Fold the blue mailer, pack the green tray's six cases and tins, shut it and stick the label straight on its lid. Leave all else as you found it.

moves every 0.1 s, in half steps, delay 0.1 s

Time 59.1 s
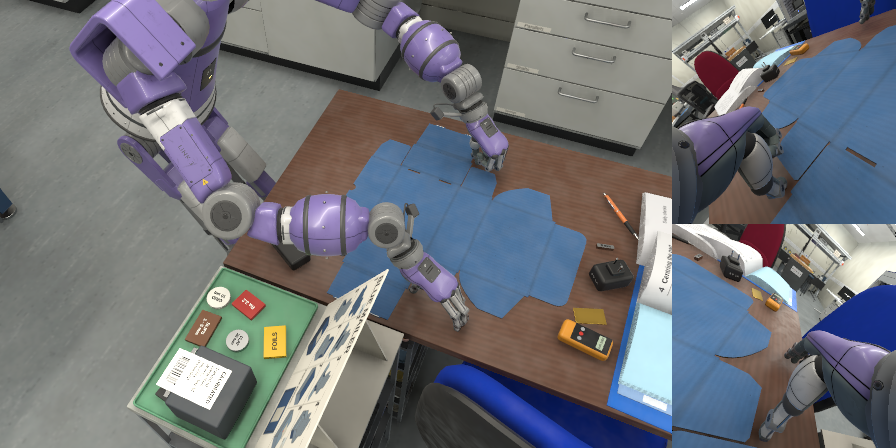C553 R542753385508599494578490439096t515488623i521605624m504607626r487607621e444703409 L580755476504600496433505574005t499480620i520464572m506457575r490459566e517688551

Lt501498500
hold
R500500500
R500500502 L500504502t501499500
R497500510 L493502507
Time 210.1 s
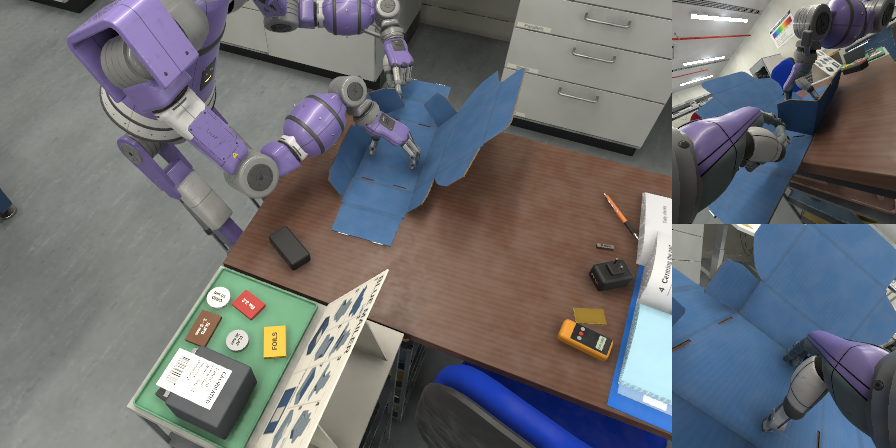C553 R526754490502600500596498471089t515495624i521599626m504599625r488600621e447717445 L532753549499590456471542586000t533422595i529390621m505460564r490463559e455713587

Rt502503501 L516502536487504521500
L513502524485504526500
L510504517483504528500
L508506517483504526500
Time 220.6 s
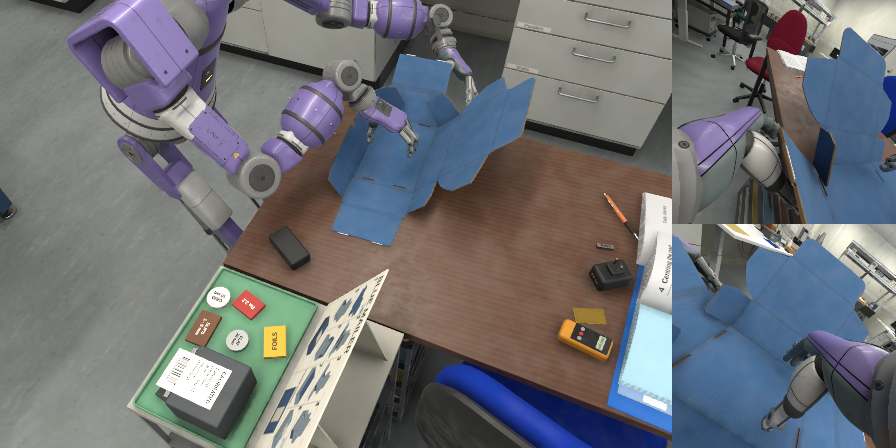C553 R524742489504600501595497470088t515496624i521599626m504599625r488600621e449716443 L565750536459552425409482537096t515512623i521394624m504393625r487393622e491705577

R498496500t499503500i500498500m500497500r500496500
R490474499502502496500t500509500i500492500m500492500r500491500
R480450498505502493500t500513500i500489500m500488500r500487500
R464448498505504489500t500512500i500489500m500488500r500487500
R449460502506504485500t500512500i500489500m500488500r500487500
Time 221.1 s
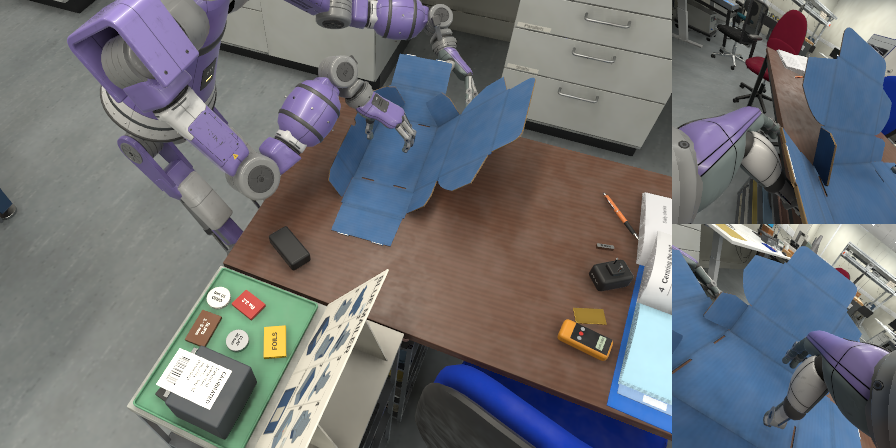C553 R522735489508600503595494469069t515505624i521590626m504589625r488589621e447717442 L565750536459552425409482537096t515512623i521394624m504393625r487393622e491705577

R435472508506502481500t500505500i500490500m500494500r500495500e456520479
R428484512507502479500t500504500i500496500m500495500r500495500
R424492513507502477500t500503500i500496500m500496500
R428502514505502474500t500502500m500499500
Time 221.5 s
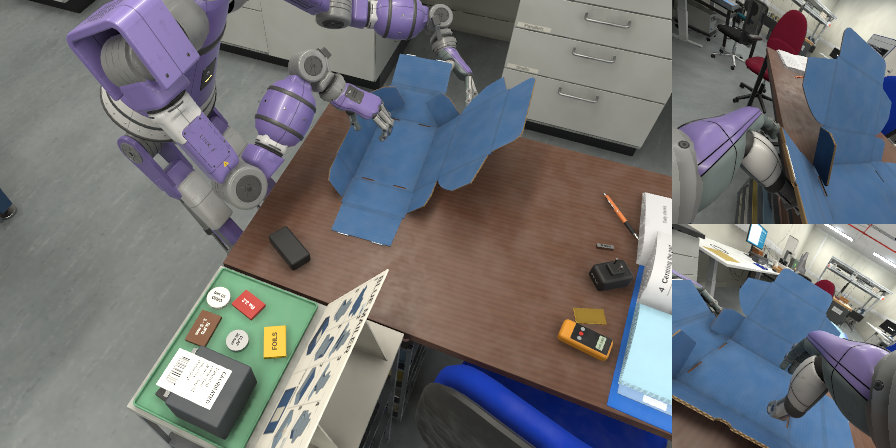C553 R510730491520598506593483467053t515513624i521580626m504581625r488581621e439720439 L565750536459552425409482537096t515512623i521394624m504393625r487393622e491705577

R440522511503500474500t500510499i500493499m500497499e437516470
R457544509503498476500t500501500i500499500m500499500
R477560509502496482500
R497566510501498490500
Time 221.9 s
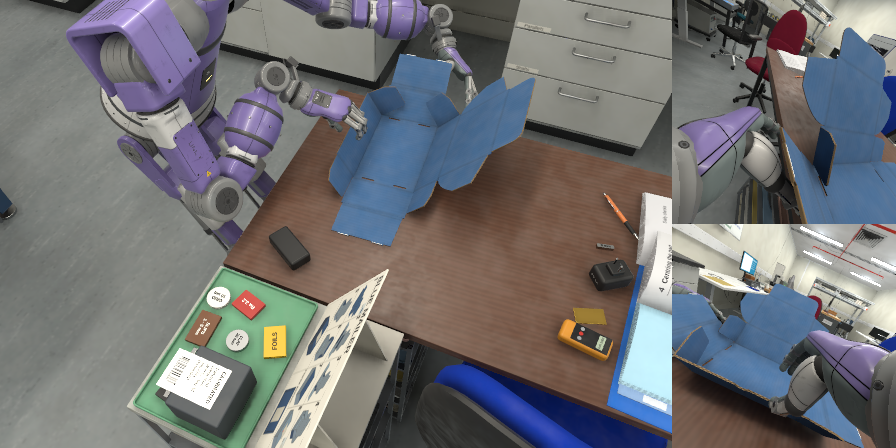C553 R499734493537592509588468466042t515519624i521575625m504578625r488578621e426724433 L565750536459552425409482537096t515512623i521394624m504393625r487393622e491705577

R519566508499498494500e493500495
R530558505
R524534501
hold
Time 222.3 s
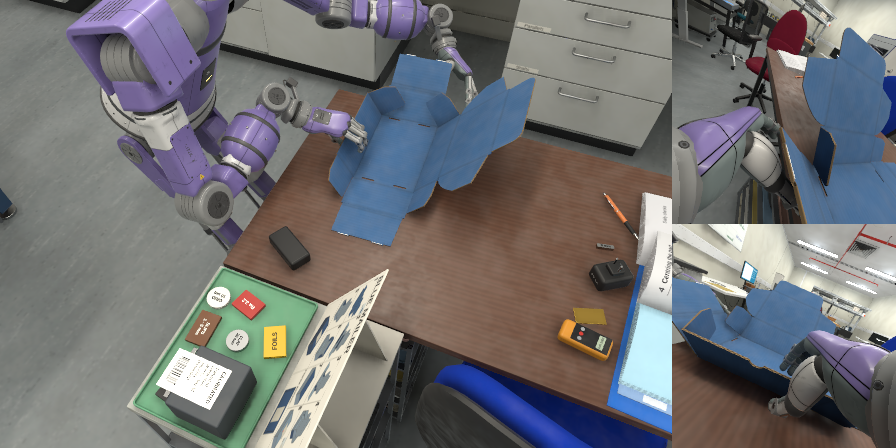C553 R501747495543590509587462467047t515516624i521577626m504578625r488578621e423724432 L565750536459552425409482537096t515512623i521394624m504393625r487393622e491705577

hold
hold
Rt500505500i500494500m500495500r500495500
hold
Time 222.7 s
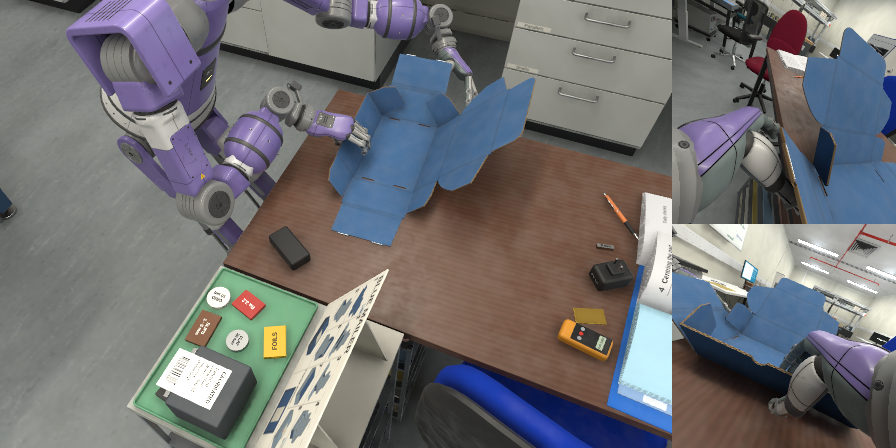C553 R502748495542590510587463467046t515516624i521577626m504578625r488578621e423724432 L565750536459552425409482537096t515512623i521394624m504393625r487393622e491705577

Ri500494500m500495500
Rt500504500i500494500m500495500r500495500
Rt500504500i500494500m500495500
Rt500504500i500494500m500495500r500496500
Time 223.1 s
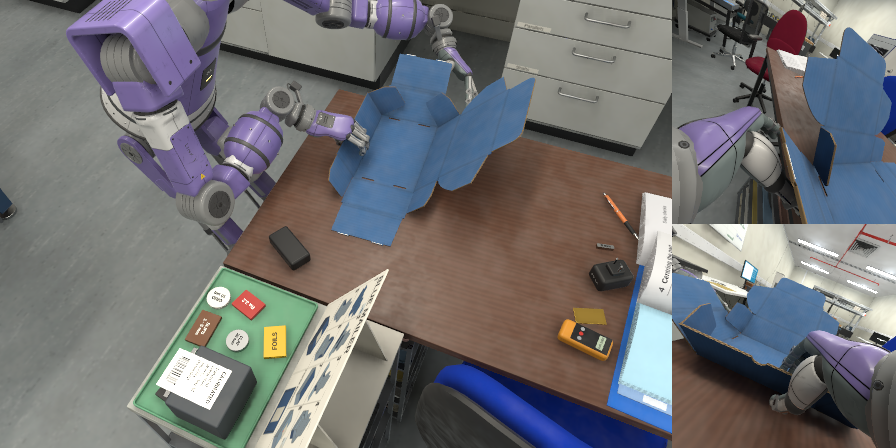C553 R502748495542590510587463467032t515522624i521568626m504570625r488571621e423724432 L565750536459552425409482537096t515512623i521394624m504393625r487393622e491705577

Rt500504500i500494500m500495500r500496500
Rt500504500i500494500m500495500r500496500
Rt500505500i500493500m500495500r500496500
Rt500505500i500493500m500495500r500496500
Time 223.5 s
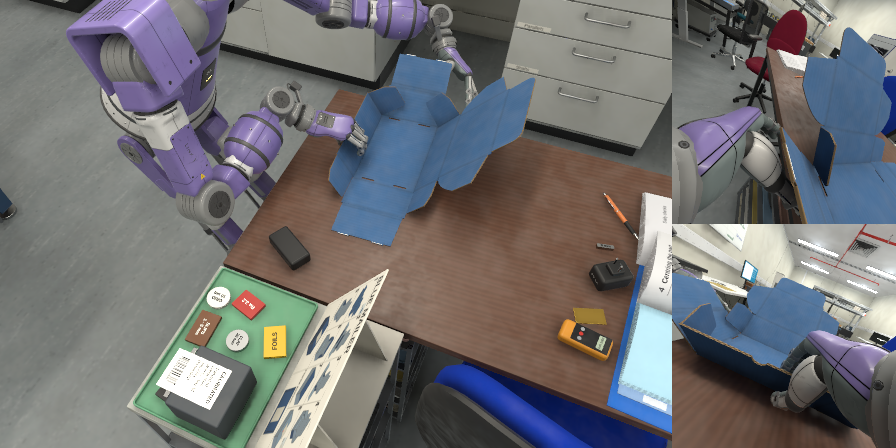C553 R502748495542590510587463467020t515527624i521561626m504564625r488566621e423724432 L565750536459552425409482537096t515512623i521394624m504393625r487393622e491705577

Rt500505500i500493500m500495500r500496500
Rt499505500i500493500m500495500r500496500
Rt499505500i500494499m500495500r500496500
Rt500505500i500497499m500495500r500496500
